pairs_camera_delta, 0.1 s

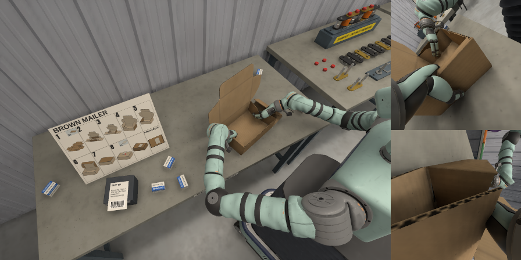R 334 -87 1095, -48 -5 88, -73 57 -37, 2, tips 14 30 104, 20 46 106, 4 44 105. L 176 64 1013, 1 57 82, -74 55 -37, 3, tips 13 -30 104, 15 -46 103, 4 -47 103. Base. Camera 896, -2 -56 -83

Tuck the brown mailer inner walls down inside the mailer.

R: position x=-4 y=+1 z=-7 rotation rx=+0.3 ry=-0.3 rz=+0.0 grip=+16 thumb thumb_x=-1 thumb_y=-11 thumb_z=+0 index index_x=-1 index_y=+11 index_z=-1 middle middle_x=+0 middle_y=+11 middle_z=+0 | L: position x=+0 y=+0 z=+1 rotation rx=-0.2 ry=-0.2 rz=+0.1 grip=-3 thumb thumb_x=+5 thumb_y=-31 thumb_z=-17 index index_x=+1 index_y=+17 index_z=-9 middle middle_x=+0 middle_y=+8 middle_z=-4 | base forward=+0 left=+0 turn_left=+0.0
